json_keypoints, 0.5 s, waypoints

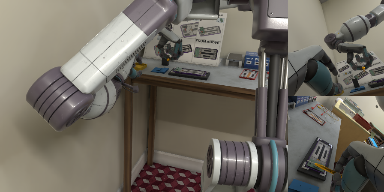R 562 292 894, -7 2 -100, -36 -93 1, 0, tips 24 46 133, 28 68 136, 9 55 79. L 453 417 883, 88 -31 -36, -41 -10 -91, 12, tips 22 -35 154, 23 -82 155, 9 -54 92. Base. Camera -817 214 1254, 92 13 -37, 15 -99 3
{"right": {"points": [570.1, 289.4, 1014.1, 565.5, 301.2, 894.3, 558.3, 282.5, 894.4], "thumb": [24.4, 45.6, 133.1], "index": [27.7, 68.2, 135.7], "middle": [8.7, 55.0, 79.1]}, "left": {"points": [348.0, 453.9, 926.5, 446.8, 415.1, 868.3, 460.1, 418.4, 897.7], "thumb": [21.5, -34.9, 153.5], "index": [23.5, -81.7, 154.8], "middle": [8.7, -53.9, 92.5]}, "base": [0.0, 0.0, 0.000]}

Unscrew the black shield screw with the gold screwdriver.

{"right": {"points": [630.6, 253.0, 1063.1, 610.8, 287.0, 949.2, 595.4, 274.3, 949.9], "thumb": [25.2, 49.4, 131.7], "index": [27.8, 64.7, 133.9], "middle": [8.8, 55.0, 79.0]}, "left": {"points": [348.0, 453.9, 926.5, 446.7, 415.1, 868.1, 460.2, 418.4, 897.9], "thumb": [21.7, -34.7, 153.6], "index": [23.4, -81.8, 154.8], "middle": [8.6, -54.2, 92.8]}, "base": [0.0, 0.1, 0.000]}
